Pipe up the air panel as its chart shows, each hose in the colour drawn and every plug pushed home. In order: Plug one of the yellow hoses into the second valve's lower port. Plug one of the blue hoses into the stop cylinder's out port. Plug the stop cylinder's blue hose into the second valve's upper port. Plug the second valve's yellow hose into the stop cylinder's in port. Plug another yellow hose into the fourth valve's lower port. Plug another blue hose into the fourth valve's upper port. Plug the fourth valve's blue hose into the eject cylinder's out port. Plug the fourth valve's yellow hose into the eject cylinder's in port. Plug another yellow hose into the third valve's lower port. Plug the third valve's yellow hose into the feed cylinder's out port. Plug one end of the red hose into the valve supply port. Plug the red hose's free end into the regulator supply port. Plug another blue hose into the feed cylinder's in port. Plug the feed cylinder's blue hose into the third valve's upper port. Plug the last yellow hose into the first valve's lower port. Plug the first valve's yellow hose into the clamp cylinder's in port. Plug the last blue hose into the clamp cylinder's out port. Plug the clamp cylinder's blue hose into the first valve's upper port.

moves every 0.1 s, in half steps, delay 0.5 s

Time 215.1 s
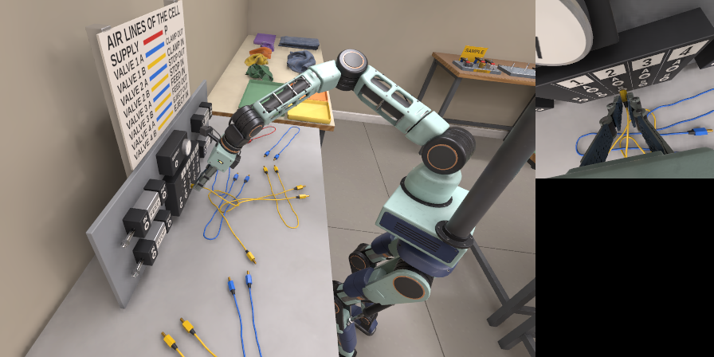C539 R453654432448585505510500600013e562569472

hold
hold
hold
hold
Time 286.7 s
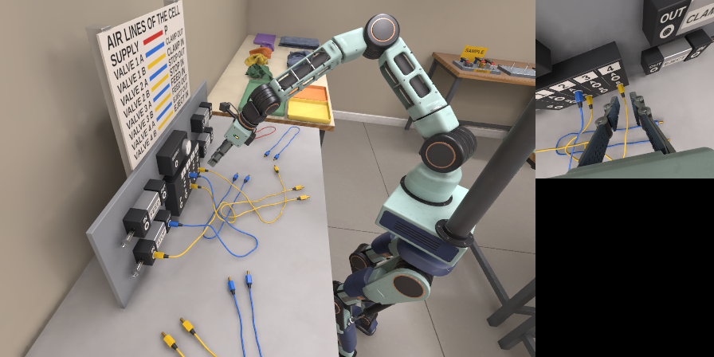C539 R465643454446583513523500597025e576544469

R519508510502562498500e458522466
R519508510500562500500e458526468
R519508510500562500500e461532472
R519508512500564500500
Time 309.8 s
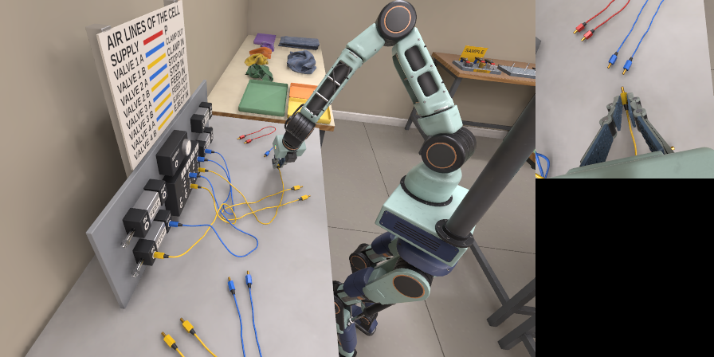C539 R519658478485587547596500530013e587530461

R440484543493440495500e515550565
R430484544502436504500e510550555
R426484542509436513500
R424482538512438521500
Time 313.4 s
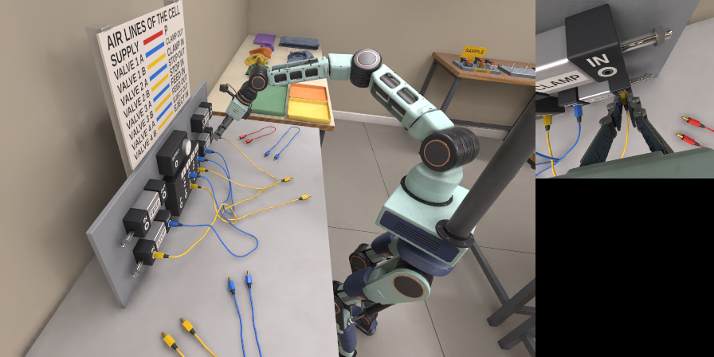C539 R459650503447585505510500599013e581572491

R498498498
hold
hold
R504498502
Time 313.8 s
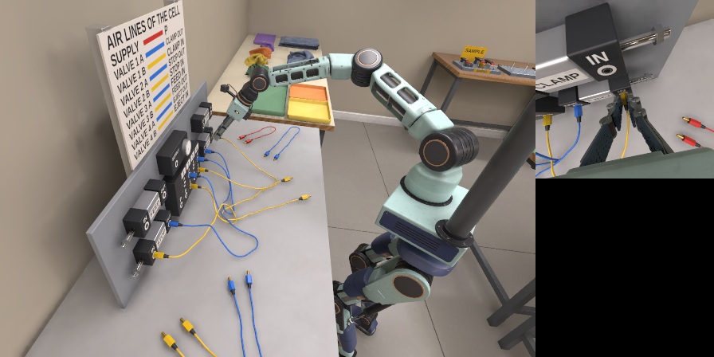C539 R459650503446584505510500600013e582571492

R516484500
R532464497
R555446490500506498500e551444505
R577438484499516494500e560422494
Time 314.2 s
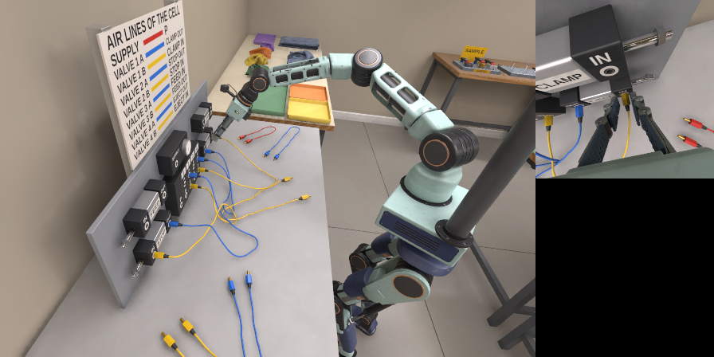C539 R459650503445584505510500600025e582571492

R592452474497532486500
R601470465494548481500
R602484459492558479500
R598490457492562481500e511424438
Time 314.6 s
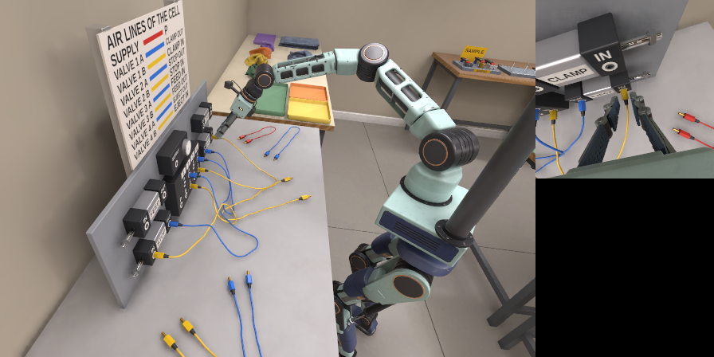C539 R464644503445584506511500599025e586567492

R590492460490562483500
R588494460488564485500
R582498461491564489500
R572500460491564491500
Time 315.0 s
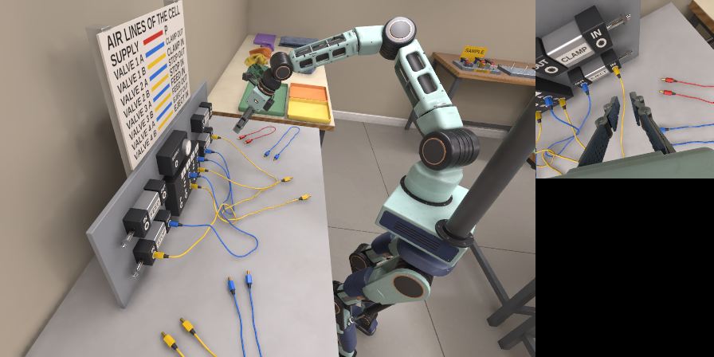C539 R484635497457588517537501593026e596547486

R564504463493566495500e494474460
R556506464496566496500e490480465
R549510467500566498500e482486468
R541512465502566498500
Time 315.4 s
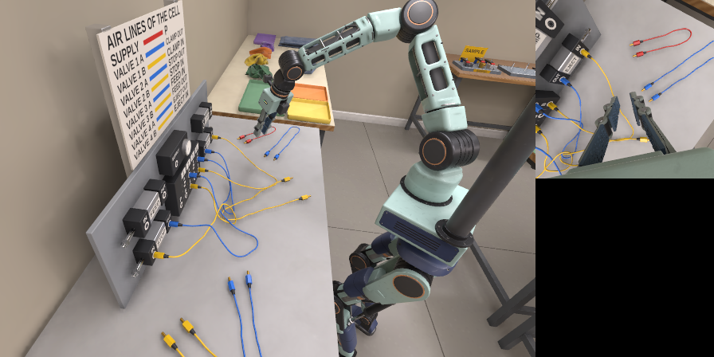C539 R503634488476594526575501566026e599532473

R529516471506564499500
R521520474510564499500
R515522474512564497500
R509524475513562495500e437532493
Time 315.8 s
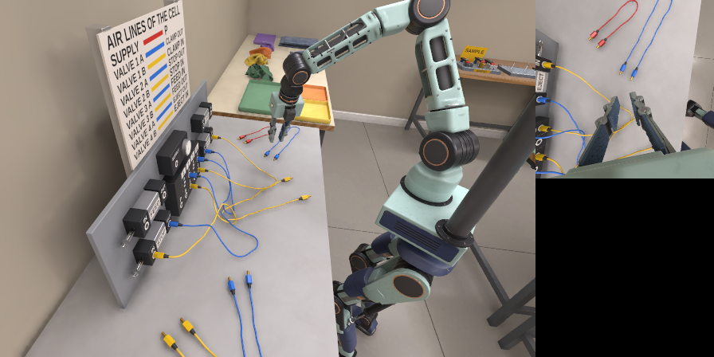C539 R516635480492595530597501524026e599525464

R507524475513562493500e435540497
R507526475513562491500e433544497
R507526475513562491500e435548495
R508530477511560491500e441550498
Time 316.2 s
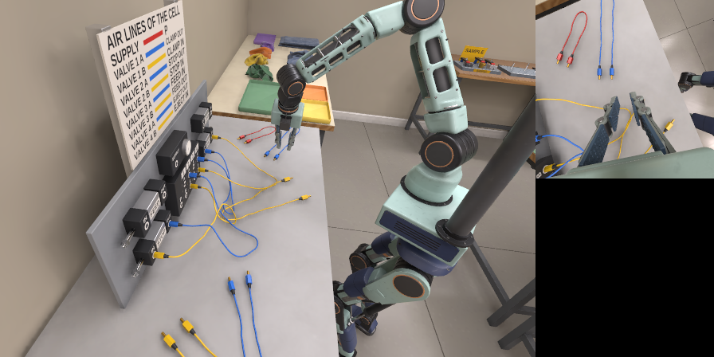C539 R523638474508593535597500476026e592525457

R506546481507550491500
R503560488505534493500
R501558494504516498500
R500544496500504500500
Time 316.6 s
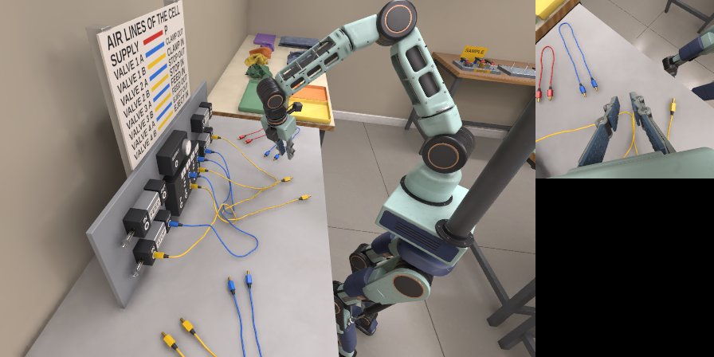C539 R524644469530589535576500435026e578533456

R502522500
R500506500
R500500500
R500500500500500500500
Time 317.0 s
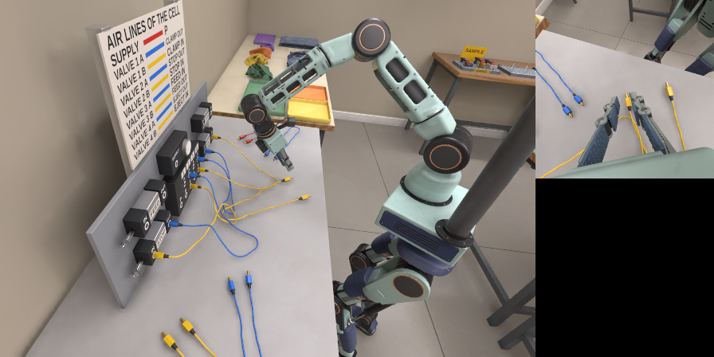C539 R525656465546585527550500413025e565546456

R500504500
R500522500500502500500
R500540500500504500500
R500544500500504500500e481518490
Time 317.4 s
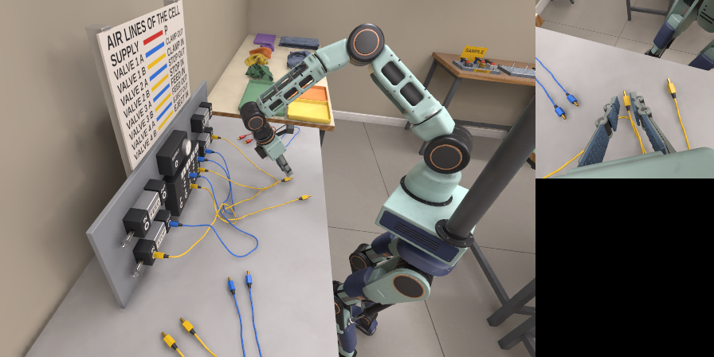C539 R525659465546585526550500413026e564547456

R500536500500504500500e482510480
R498522500e488504481
R498510502e495500487
R500506502500500502500
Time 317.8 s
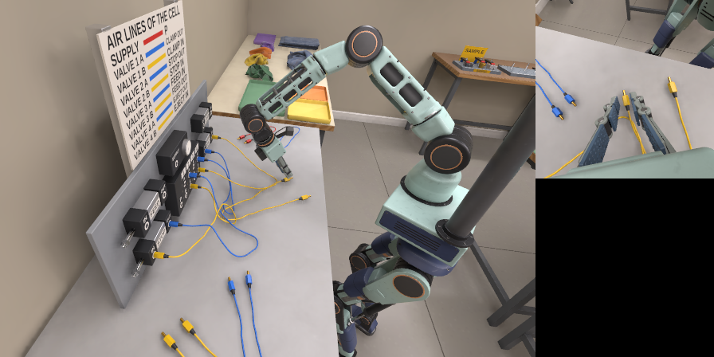C539 R525662465546585526549500413026e563549457

hold
R500506500500500500490
R500506500500500500490
R500506502500500500490
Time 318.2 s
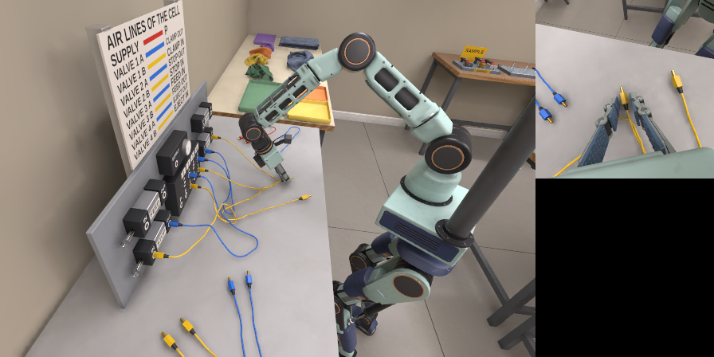C539 R525668465547585525547500412025e559552454

R500504502500500500491
R500504502500500500492
R502504500500500500493
R502504500500500500493
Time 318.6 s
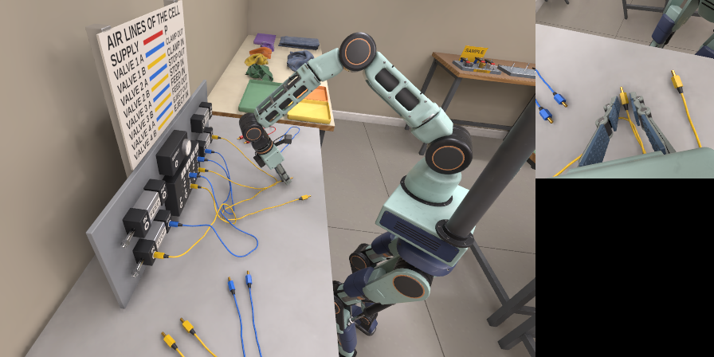C539 R525668465547585525547500411017e559551453

R502504500500500500493
hold
hold
R500480498
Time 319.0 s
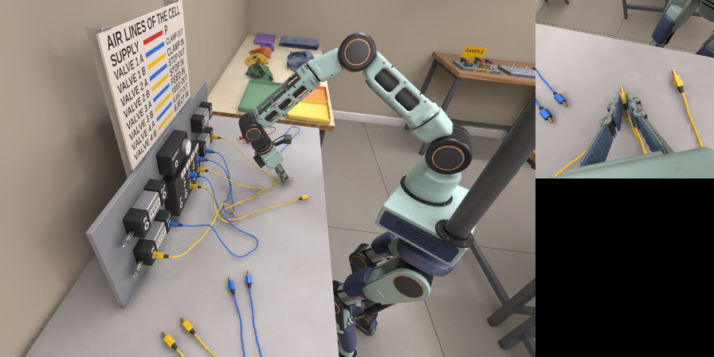C539 R525668465547585525546500411014e558552453

R496456496498498500500
R487430493498484500500
R481422490500472500500
R481440488502466500500e518466480
R481466488500464500500
R479474488500456498500
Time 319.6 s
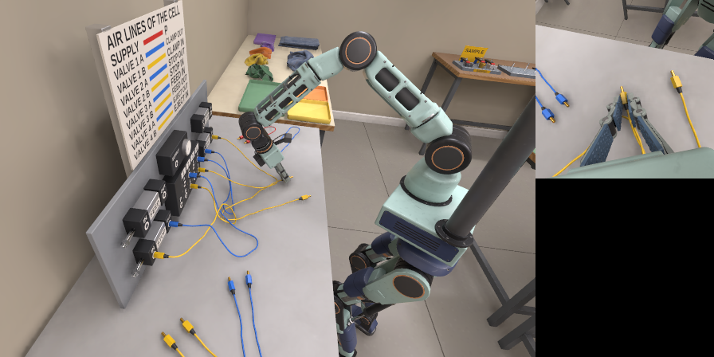C539 R525664464547585525547500412013e560549452

R472472483500446498500
R468470481500440500500
R468472481500438500500
R466474482500438500500e529468487
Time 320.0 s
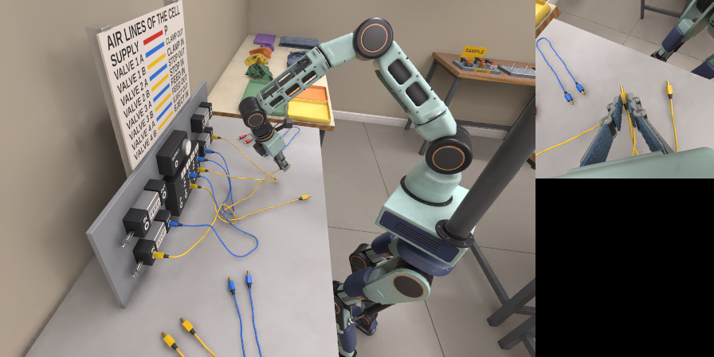C539 R521652462540585534564500423013e564542448

R463474478500436500500e531468493
R462476480500436500500e534470494
R462480480498436500500e534472496
R458484480498436500500e534476500
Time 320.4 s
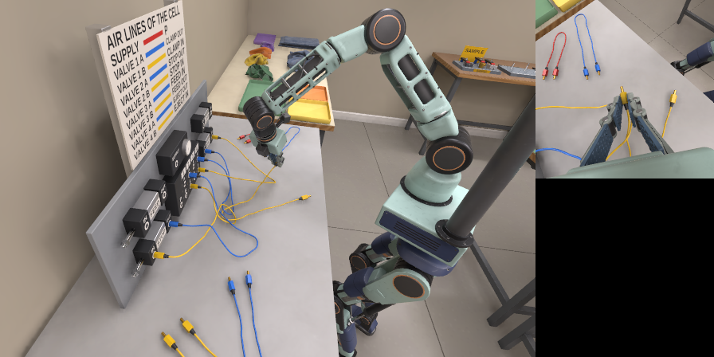C539 R515646459524585547589500455013e567536443

R456486481498438502500e532478503
R454488481500438502500e529482507
R451492479500436500500
R452498481498438500500
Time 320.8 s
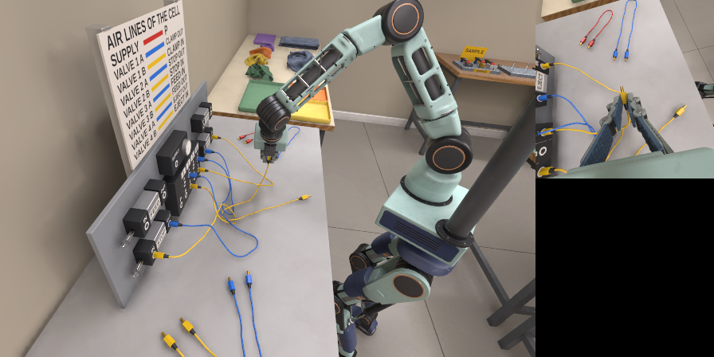C539 R506640454496585553600499508013e575528441

R448502481498436500500
R446506480500436500500
R441508478500436500500
R442510480498436500500e497524551
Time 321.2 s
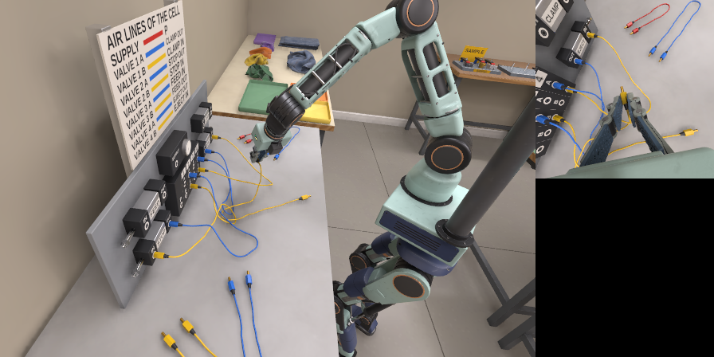C539 R497638450475585547588500548013e580525441

R442512482498438502500e493534563
R438524487498446502500
R436542489498458500500
R441558496500478500500
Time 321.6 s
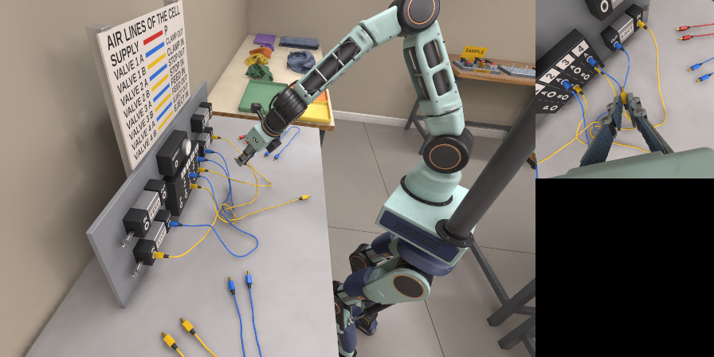C539 R486638446457585530556499583013e583525446

R448562502500492502500
R458546503
R466526506
R482508504
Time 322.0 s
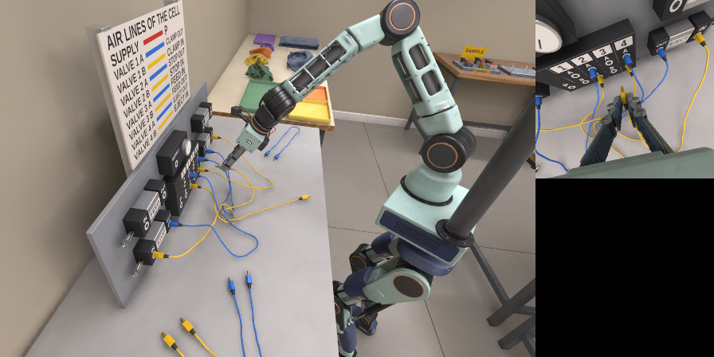C539 R473642442448585509517500599013e580533458

R494502501
hold
hold
R492500499
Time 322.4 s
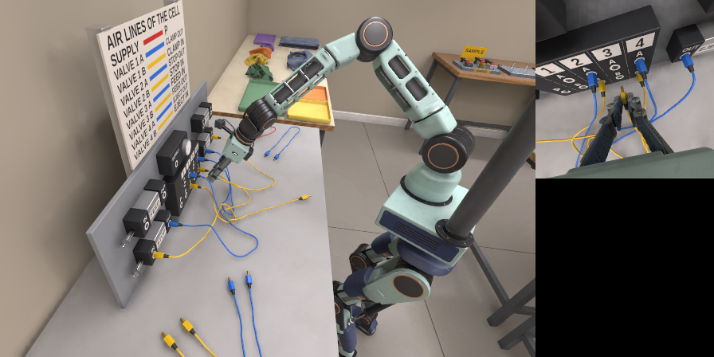C539 R461654442447585505510500600013e568546462

R486502500
R484502500
R482500502
R484498502
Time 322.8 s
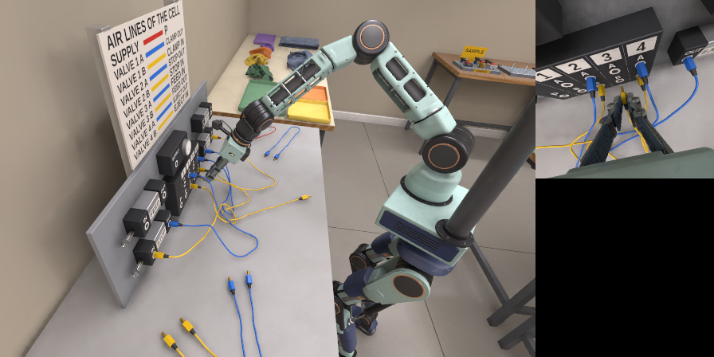C539 R461654442447585505510500600013e568547462

R484500502
R484498502
R480498502500498502500
R478500502500498504500
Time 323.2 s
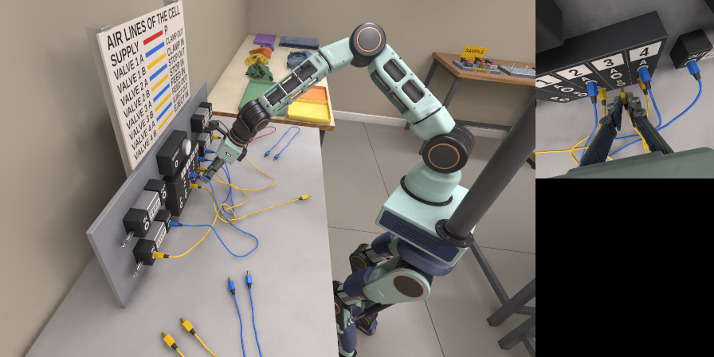C539 R458654442447585505510500600013e566549462

R480498500
R478498500501500506500
R476498501
R480498500
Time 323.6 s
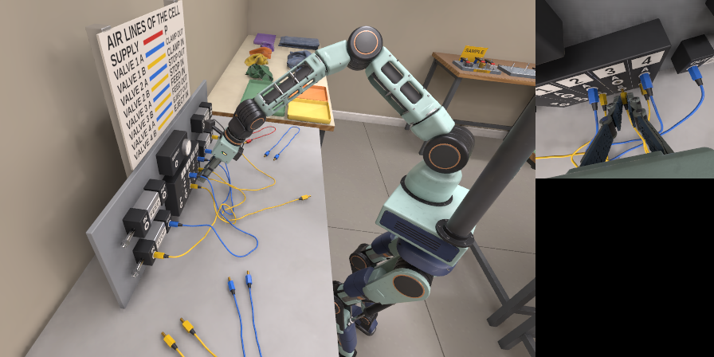C539 R455654443448585505510500599013e564551462

R478498502
hold
hold
R490498501e502500504
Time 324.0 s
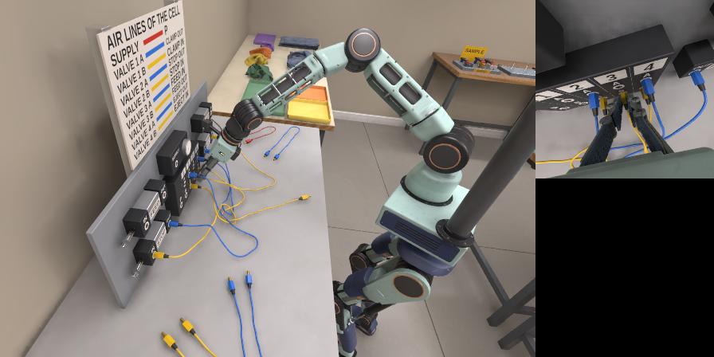C539 R453654443447585505510500600013e563552462

R498500500
R500500500
R500500500500500502512
hold
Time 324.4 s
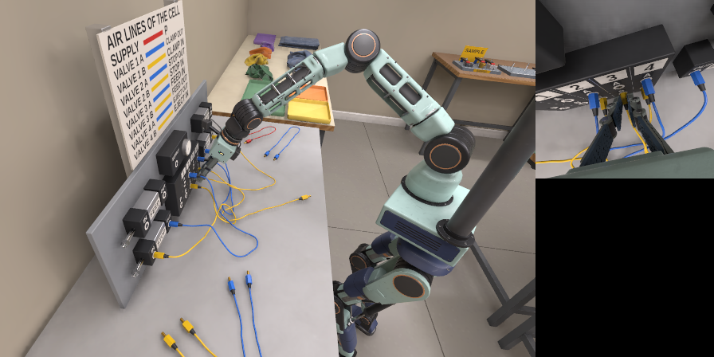C539 R453654443448585505510500600013e563553462

hold
hold
R502496500
R514482498
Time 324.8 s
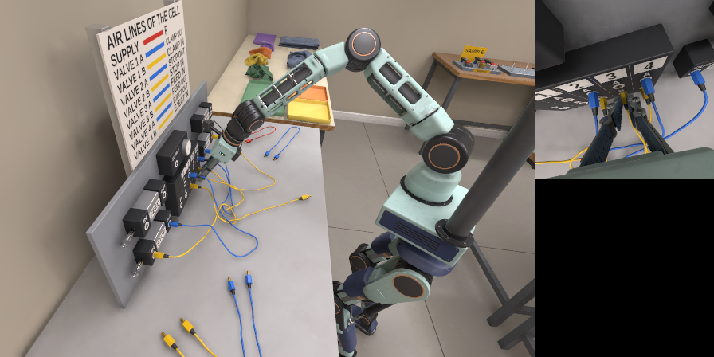C539 R453654443446584505509500600013e564552463

R532464497500498500500
R554448496500490498500
R566444495499480494500
R558462496499474492500
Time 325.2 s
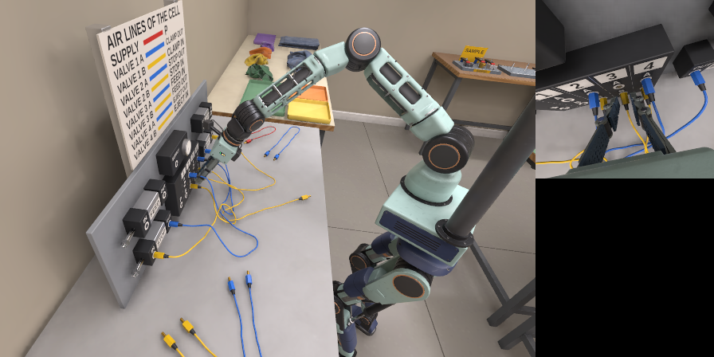C539 R453654443446584505509500600025e564552462

R544486495499466490500
R542502495500454486500e530544573
R548504497502444486500e529560579
R552504498502438486500
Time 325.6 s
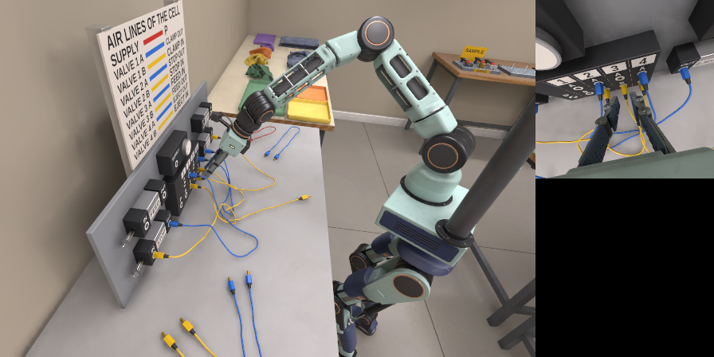C539 R462646442446584503505499600025e570545463

R552506498505436487500
R554506496505434487500
R554506496505436489500
R552506498505436491500e505542526
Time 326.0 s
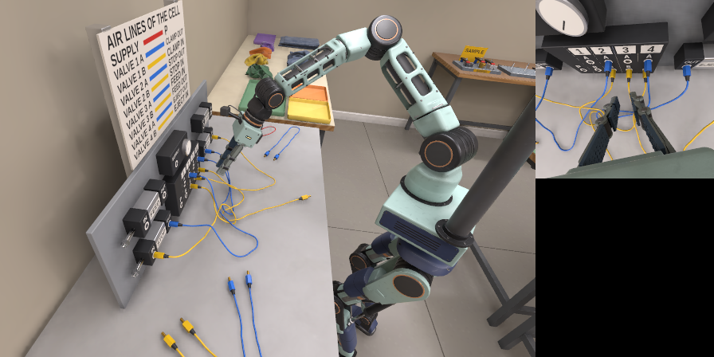C539 R474642441456589487471499596025e582549479

R552504498507434493500e500540520
R550504499506436495500e500534516
R550504499506436495500e497530512
R550504499504434498500
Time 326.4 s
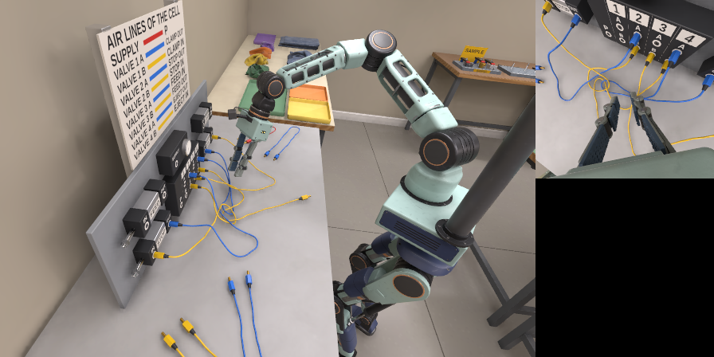C539 R484643441471592475435500576025e585557487

R548506499504434498500
R548504499502436498500
R546504499500434498500
R544504499500436498500e492522503
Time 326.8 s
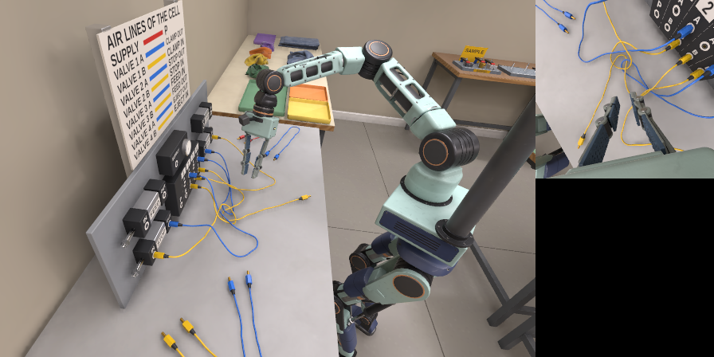C539 R495644441487594470407499537025e586565491

R544504497498434498500e490524503
R544504499496434498500e488522501
R540502500496436496500e486518498
R540504500495436494500e481518494
